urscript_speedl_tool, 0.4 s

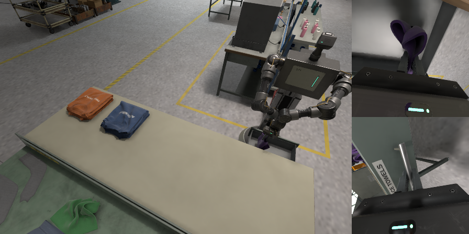R 878 1312 1033, -38 52 -76, 24 85 47, 11. L 748 1207 925, -15 99 2, -88 -14 45, 13. Base. Camera 2016, 1 72 70, 100 -2 0

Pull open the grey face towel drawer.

speedl(in_tool([0.000, 0.000, 0.000, 0.00, 0.00, 0.00]), a=5) # right
rq_move(242) # right
speedl(in_tool([-0.005, -0.029, 0.067, -0.12, 0.02, -0.01]), a=5) # left
rq_move(237) # left
set_base([0.000, 0.000, 0.000])
